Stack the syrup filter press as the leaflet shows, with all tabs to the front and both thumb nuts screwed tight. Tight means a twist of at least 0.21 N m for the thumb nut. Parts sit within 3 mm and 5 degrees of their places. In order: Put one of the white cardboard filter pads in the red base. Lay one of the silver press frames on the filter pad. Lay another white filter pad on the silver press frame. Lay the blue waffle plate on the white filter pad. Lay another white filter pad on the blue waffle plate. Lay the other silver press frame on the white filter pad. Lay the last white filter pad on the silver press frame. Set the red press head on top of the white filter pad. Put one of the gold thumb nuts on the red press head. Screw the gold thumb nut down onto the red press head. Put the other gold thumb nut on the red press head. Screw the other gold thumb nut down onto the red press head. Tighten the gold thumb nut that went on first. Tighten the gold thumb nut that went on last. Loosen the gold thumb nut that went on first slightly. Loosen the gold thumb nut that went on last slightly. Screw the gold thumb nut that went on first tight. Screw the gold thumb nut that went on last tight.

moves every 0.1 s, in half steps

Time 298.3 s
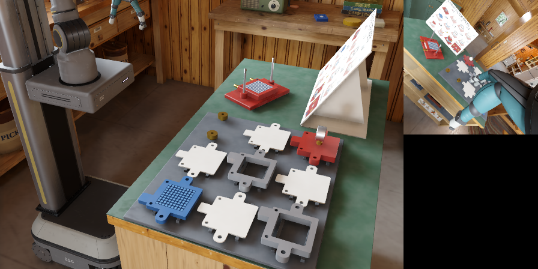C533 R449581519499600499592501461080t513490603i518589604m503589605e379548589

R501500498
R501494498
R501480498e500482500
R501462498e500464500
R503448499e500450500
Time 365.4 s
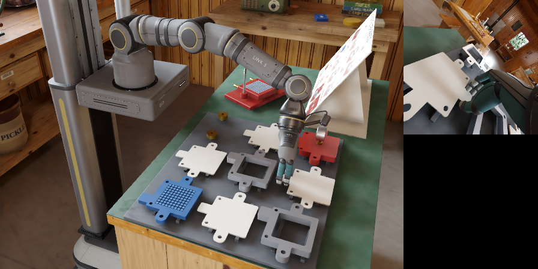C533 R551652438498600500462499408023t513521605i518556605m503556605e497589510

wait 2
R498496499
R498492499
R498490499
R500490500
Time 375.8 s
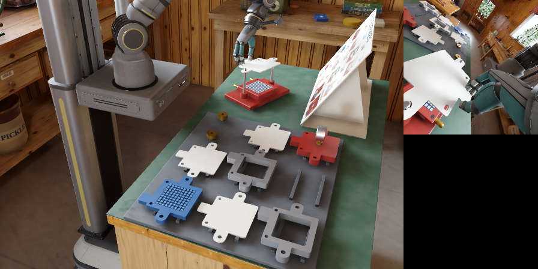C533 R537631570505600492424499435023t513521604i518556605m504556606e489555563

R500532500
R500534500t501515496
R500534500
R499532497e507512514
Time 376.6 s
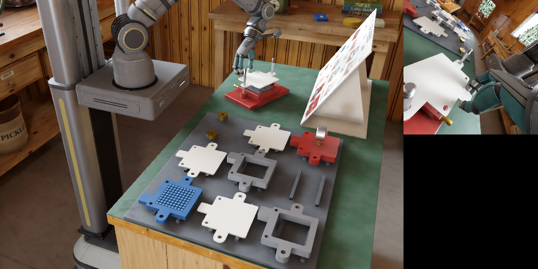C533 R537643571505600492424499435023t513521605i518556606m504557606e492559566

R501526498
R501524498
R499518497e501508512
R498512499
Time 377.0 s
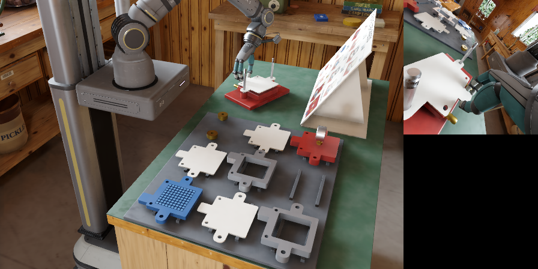C533 R537648571505600492424499435023t513521605i518556606m504557606e493561567

hold
hold
hold
R499502497
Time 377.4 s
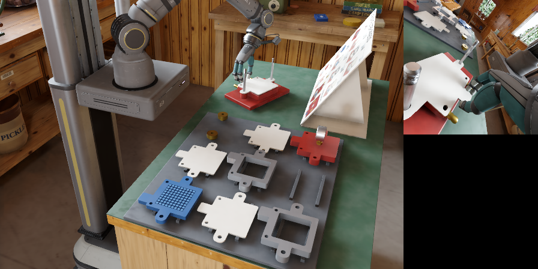C533 R537648571505600492424499435023t513521605i518556606m504556606e493561568

R501504498
hold
R501502498
hold
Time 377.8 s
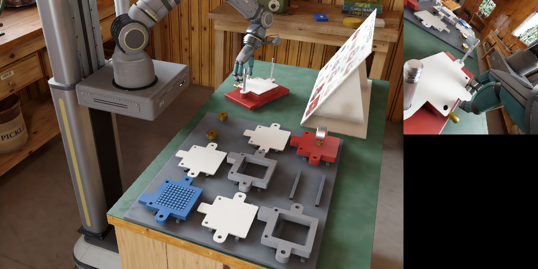C533 R537649571505600492424499435023t513521605i518556606m504557606e493562568

hold
Rt500508498i499496499m500497499
Rt500501500i500500501m500499500
Rt500499500i500501500m500501500
Rt500498500i500501500m500502500
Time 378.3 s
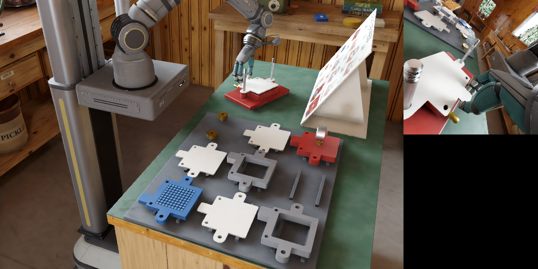C533 R537649571505600492424499435026t513519605i518558606m504558606e493562568

Rt500498500i500502500m500503500
Rt500497500i500503500m500503500
Rt500494500i500507500m500506500
Rt500496500
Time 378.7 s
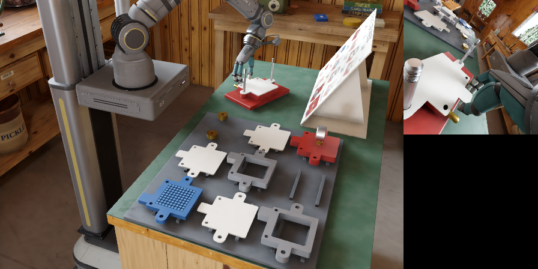C533 R537649571505600492424499435034t513515605i518563606m504562606e493562568

hold
Ri500501500
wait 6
R499486497t500502500i500498500m500498500
R496470498
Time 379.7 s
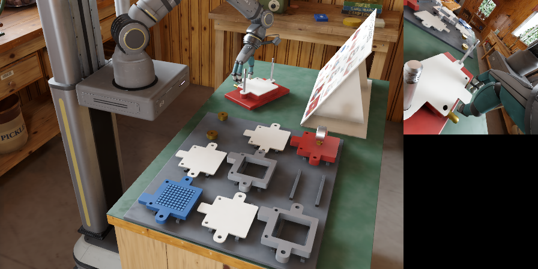C533 R537648571505600492424499435037t513515605i518564606m504564606e493561568

R495448498
R494432499
R494414499
R492400499499498502500
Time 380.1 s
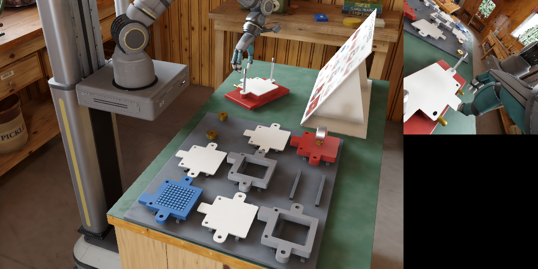C533 R536638571505600492424499435034t513516605i518563606m504563606e489556567

R490394483499488502500
R490402463501478503500
R491432441501468503500
R495464426501462503500
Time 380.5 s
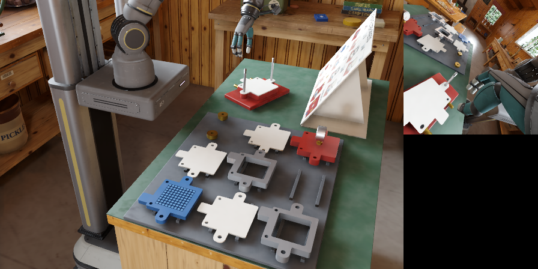C533 R535621565505600494434499425034t513516605i518563606m504563606e481548563

R499488419498458504500
R499498417498456504500
R497500418498456504500
R492500418499456502500
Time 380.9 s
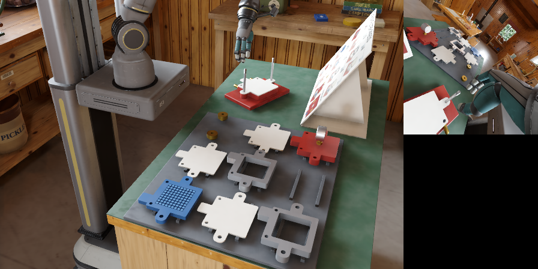C533 R534621551505600495455497411034t513516605i518563606m504563606e475543558

R492500418499456502500
R493502416501456503500
R494504419501456503500
R496504420499456502500
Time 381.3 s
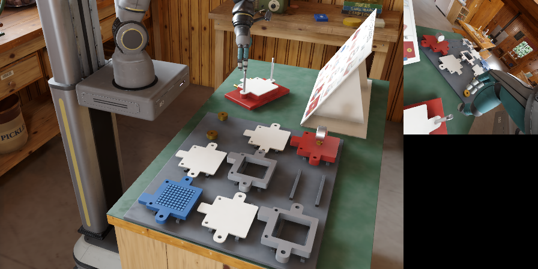C533 R533621539505600496477498403034t513516605i518563606m504563606e467539553

R497502418499456502500
R496500415499456502500
R495502417501458503500
R494502419499458502500
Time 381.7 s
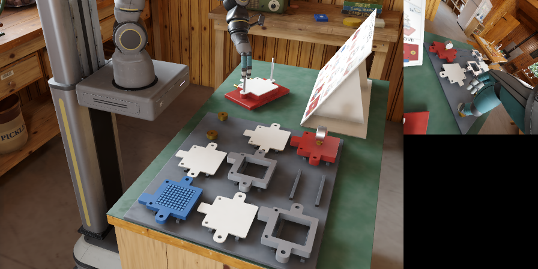C533 R533622525504600497503497400034t513516605i518563606m504563606e459536549

R496502420499456502500
R494502419499456502500
R495502417501456503500
R495504417501456503500
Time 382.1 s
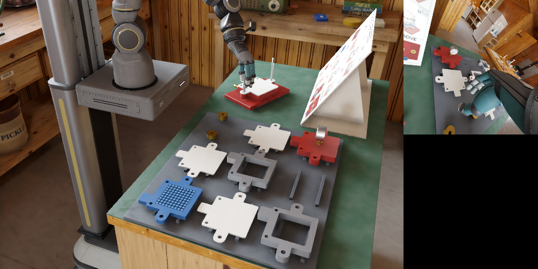C533 R532622510503600499532498405034t513516605i518563606m504563606e453535546

R495504417499456502500
R496504420499456502500
R499504419499458502500
R499502419501458503500
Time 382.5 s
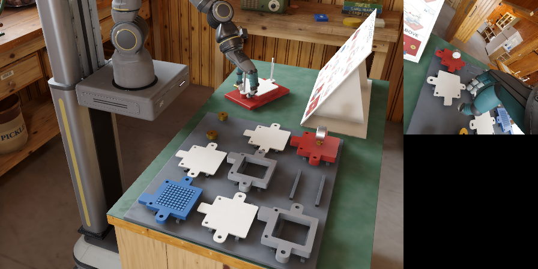C533 R531623496501600499555499417034t513516605i518563606m504563606e452535544

R498502420501460503500
R496500424499460502500
R495502428497462501500
R494502430497462501500
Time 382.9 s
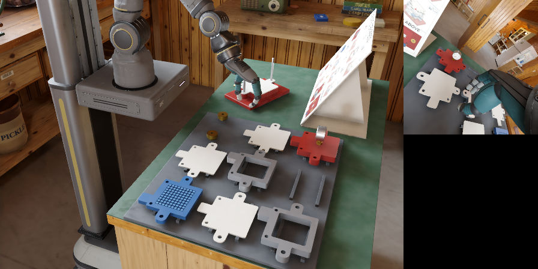C533 R530624484500600500573500431034t513516605i518563606m504563606e455536541

R492504429499462502500
R493506422499460502500e518514440
R492514414500458500500
R489534406500462500500
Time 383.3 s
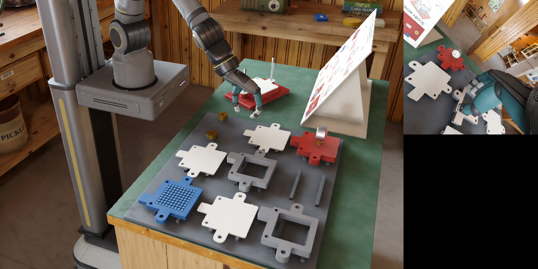C533 R528625471498600500586501450034t513516605i518563606m504563606e459538532

R485556404500470500500
R481572413500480500500
R479576428
R481572444
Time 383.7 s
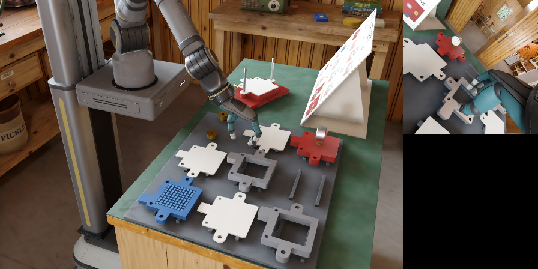C533 R525637456498600500592502460034t513516605i518563606m504563606e462545516

R485562460
R488550473
R489536480
hold
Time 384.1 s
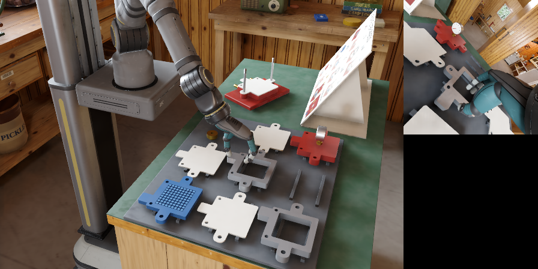C533 R523645452498600500592501460034t513516605i518563606m504563606e462550508

hold
hold
R500500500
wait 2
R501500503
hold
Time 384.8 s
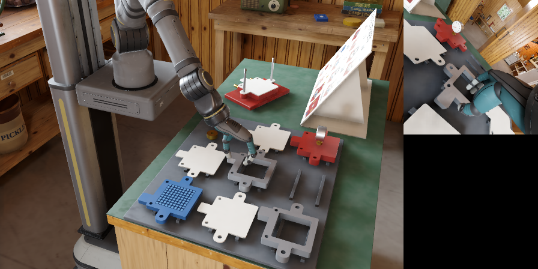C533 R523646451498600499592501460034t513516605i518563606m504563606e462551508

hold
R500500500
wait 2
R500504500
R502510501
R502516501
